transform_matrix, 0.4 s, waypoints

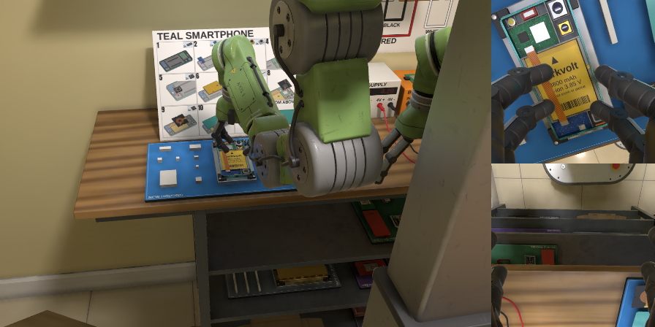R 237 -81 139, 0 0 -100, 0 100 0, 126, tips 18 -74 147, 18 74 147, -18 74 147, -18 -74 147. L 497 234 71, 16 -7 -99, -41 -91 0, 35, tips 18 26 147, 18 -25 146, -18 -25 147, -18 25 147. Camera -478 405 691, 81 -16 -56, -18 -98 2
right matrix: -1.000 0.000 -0.002 0.237 0.000 1.000 -0.001 -0.081 0.002 -0.001 -1.000 0.139; gripper: 0.126; thumb: 0.018 -0.074 0.147; index: 0.018 0.074 0.147; middle: -0.018 0.074 0.147; ring: -0.018 -0.074 0.147
left matrix: 0.897 -0.413 0.158 0.497 -0.408 -0.911 -0.067 0.234 0.172 -0.004 -0.985 0.071; gripper: 0.035; thumb: 0.018 0.026 0.147; index: 0.018 -0.025 0.146; middle: -0.018 -0.025 0.147; ring: -0.018 0.025 0.147

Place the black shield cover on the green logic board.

right matrix: -1.000 0.000 -0.001 0.237 0.000 1.000 -0.001 -0.081 0.001 -0.001 -1.000 0.139
left matrix: 0.511 -0.855 0.086 0.468 -0.842 -0.518 -0.151 0.188 0.173 0.005 -0.985 0.071; gripper: 0.037; thumb: 0.018 0.027 0.147; index: 0.018 -0.026 0.147; middle: -0.018 -0.026 0.147; ring: -0.018 0.026 0.147
